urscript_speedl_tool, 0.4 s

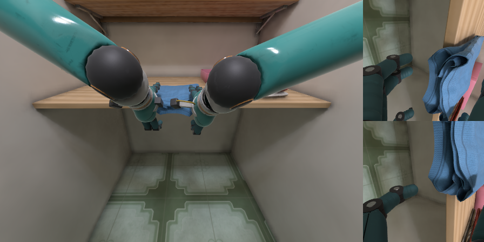R 39 182 367, -15 62 77, 3 -78 63, 100, tips 0 -17 138, 12 100 131, -12 100 131. L -82 173 371, 5 63 77, 2 -77 63, 108, tips 0 100 130, 12 -25 147, -12 -25 147. Base. Head 2 28. Camera 952, 0 47 88, 100 0 0

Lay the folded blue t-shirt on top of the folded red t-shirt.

speedl(in_tool([-0.001, -0.002, 0.010, 0.00, 0.00, 0.00]), a=5) # right
rq_move(54) # right
set_thumb([0.000, 0.000, 0.000]) # right
set_index([0.000, 0.000, 0.000]) # right
set_middle([0.000, 0.000, 0.000]) # right
speedl(in_tool([0.001, -0.003, 0.008, 0.00, 0.00, 0.00]), a=5) # left
rq_move(37) # left
set_thumb([0.000, 0.000, 0.000]) # left
set_index([0.000, 0.000, 0.000]) # left
set_middle([0.000, 0.000, 0.000]) # left
set_base([0.000, 0.000, 0.000])
set_head([0.00, 0.00])
